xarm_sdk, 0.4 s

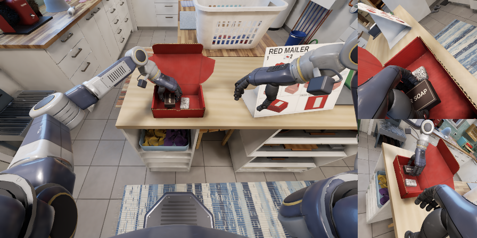R 398 -225 1112, 1 0 -100, 67 75 1, 57, tips 15 11 124, 21 83 125, 4 83 125, -13 83 122, -28 86 109. L 563 43 949, 0 0 -100, -1 100 0, 47, tips 15 -16 124, 21 -78 125, 4 -78 125, -12 -78 121, -28 -90 109. Base. Head 0 54. Camera 106 -1 1425, 58 0 -81, 0 -100 0
right.set_servo_cartesian([397.6, -224.6, 1111.9, 179.6, 0.4, 138.2])
right.set_gripper_position(506)
right.move_thumb(15.2, 11.1, 124.0)
right.move_index(21.3, 83.3, 125.3)
right.move_middle(4.0, 83.3, 125.4)
right.move_ring(-12.8, 83.5, 121.9)
right.move_little(-27.8, 85.6, 109.4)
left.set_servo_cartesian([563.4, 42.8, 948.7, 179.7, 0.0, -179.4])
left.set_gripper_position(417)
left.move_thumb(15.1, -15.9, 124.4)
left.move_index(21.0, -77.9, 125.3)
left.move_middle(4.2, -77.9, 125.4)
left.move_ring(-12.0, -77.9, 121.4)
left.move_little(-27.5, -90.2, 108.9)
base.move(0.0, 0.0, 0.0)
head.move(0.0, 54.3)

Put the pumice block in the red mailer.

right.set_servo_cartesian([398.7, -224.9, 1111.7, 180.0, 0.2, 138.4])
right.set_gripper_position(507)
right.move_thumb(15.8, 11.9, 123.9)
right.move_index(21.3, 83.4, 125.3)
right.move_middle(3.9, 84.0, 125.3)
right.move_little(-27.7, 85.0, 109.4)
left.set_servo_cartesian([564.1, 43.4, 922.6, 179.8, 0.1, -179.3])
left.set_gripper_position(288)
left.move_thumb(15.3, -33.8, 121.4)
left.move_index(21.0, -68.4, 124.3)
left.move_middle(3.9, -72.0, 124.3)
left.move_ring(-12.0, -74.7, 121.3)
left.move_little(-27.4, -90.4, 109.0)
